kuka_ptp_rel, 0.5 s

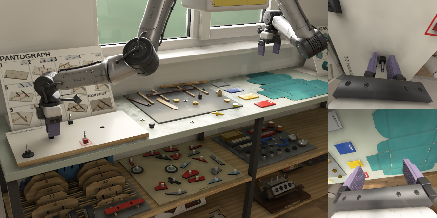R joints -36 17 35 133 34 -106 -12, 165 -446 189, 0 0 -100, 0 -100 0, 94. L joints -33 27 52 75 43 -76 34, 40 693 46, 0 0 -100, -100 2 0, 26. Torso joints 500. Base. Camera -1130 929 600, 80 -47 -38, -50 -87 2

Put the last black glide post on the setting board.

R: PTP_REL {A1 0.07, A2 0.01, A3 -0.06, A4 0.00, A5 -0.02, A6 -0.03, A7 0.04}
L: PTP_REL {A1 -8.61, A2 -8.68, A3 -5.06, A4 25.34, A5 -2.27, A6 -4.42, A7 -0.79}
L: GRIP(28.8)
